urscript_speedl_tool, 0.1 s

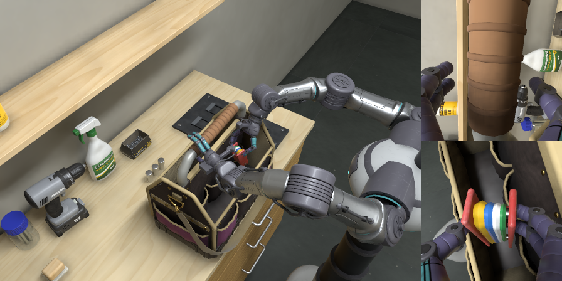R 90 810 701, -38 84 -39, -71 0 70, 30, tips 0 -20 95, 8 22 96, -8 21 96. L -41 733 646, -65 10 75, 7 100 -7, 62, tips 0 37 96, 8 -36 97, -8 -36 97. Camera 1104, 0 74 67, 100 -1 0

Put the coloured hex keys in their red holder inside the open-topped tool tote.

speedl(in_tool([0.000, 0.000, 0.000, 0.00, 0.00, 0.00]), a=5) # right
rq_move(207) # right
set_thumb([0.000, 0.000, 0.000]) # right
set_index([0.000, 0.000, 0.000]) # right
set_middle([0.000, 0.000, 0.000]) # right
speedl(in_tool([0.000, 0.000, 0.000, 0.00, 0.00, 0.00]), a=5) # left
rq_move(64) # left
set_thumb([0.000, 0.000, 0.000]) # left
set_index([0.000, 0.000, 0.000]) # left
set_middle([0.000, 0.000, 0.000]) # left
